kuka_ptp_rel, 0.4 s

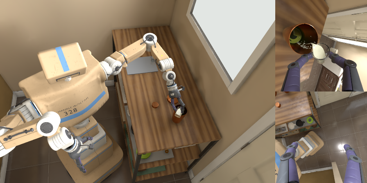R joints 135 24 -93 91 -84 40 -148, 386 -127 1216, 11 28 -95, 70 -70 -13, 126, tips 0 -74 146, 0 74 147. L joints 19 100 -21 114 -38 -2 -71, 452 486 1053, 71 -14 -69, 69 -1 72, 34, tips 0 25 146, 0 -25 146. Torso joints 524. Base. Camera 748 -217 2182, -41 42 -81, 65 76 7

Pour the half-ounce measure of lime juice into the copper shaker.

R: PTP_REL {A1 -0.01, A2 -0.07, A3 -0.03, A4 -0.08, A5 0.00, A6 0.00, A7 -0.03}
L: PTP_REL {A1 5.15, A2 4.14, A3 -16.77, A4 -0.17, A5 18.91, A6 2.90, A7 6.92}
L: GRIP(19.2)
